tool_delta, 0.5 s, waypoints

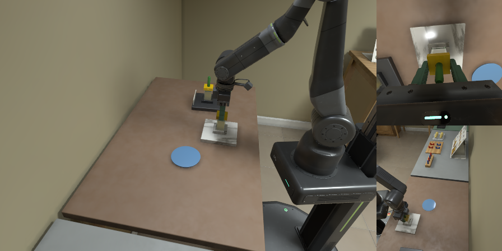R 149 556 816, 0 100 0, -18 0 -98, 45. Camera 663, 1 60 80, 100 -1 0

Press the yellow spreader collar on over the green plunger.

R500500503500500500490
